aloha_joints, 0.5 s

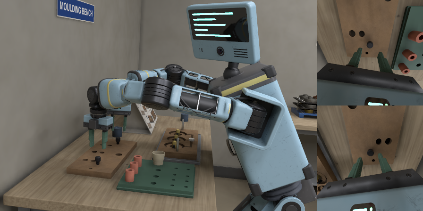R joints 131 17 -114 66 -69 78 125, 620 -133 82, 0 0 -100, 99 16 0, 46. L joints 131 18 -115 63 -67 78 115, 633 159 88, 0 -1 -100, -97 23 0, 46. Torso joints 406. Base. Camera 247 1411 519, 11 -97 -19, -99 -13 6
[2.295, 0.320, -2.015, 1.098, -1.173, 1.370, 2.016, 0.42, 2.286, 0.299, -1.988, 1.157, -1.206, 1.363, 2.184, 0.41, 0.406, 0.000, 0.000, 0.000]

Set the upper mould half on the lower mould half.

[2.254, 0.298, -2.028, 1.083, -1.195, 1.337, 2.034, 0.42, 2.244, 0.292, -2.002, 1.142, -1.225, 1.338, 2.169, 0.41, 0.406, 0.000, 0.000, 0.000]
